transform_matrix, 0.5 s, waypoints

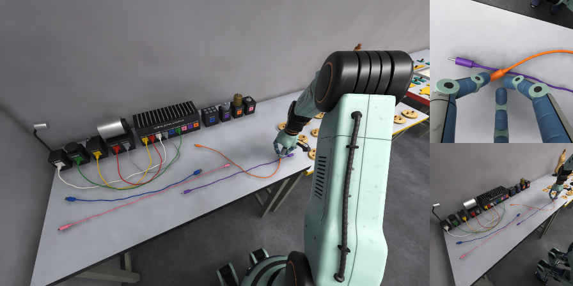R 399 -300 42, 0 0 -100, 24 97 0, 18, tips 0 -27 147, 10 6 147, -10 6 147. Base. Camera 47 181 681, 62 -24 -75, -37 -93 0
matrix: -0.971 0.241 0.000 0.399 0.241 0.971 -0.001 -0.300 0.000 -0.001 -1.000 0.042; gripper: 0.018; thumb: 0.000 -0.027 0.147; index: 0.010 0.006 0.147; middle: -0.010 0.006 0.147
base: 0.000 0.000 0.000

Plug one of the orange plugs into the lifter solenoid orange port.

matrix: -0.725 0.688 -0.002 0.403 0.688 0.725 0.000 -0.302 0.001 -0.001 -1.000 0.029; middle: -0.011 0.006 0.147
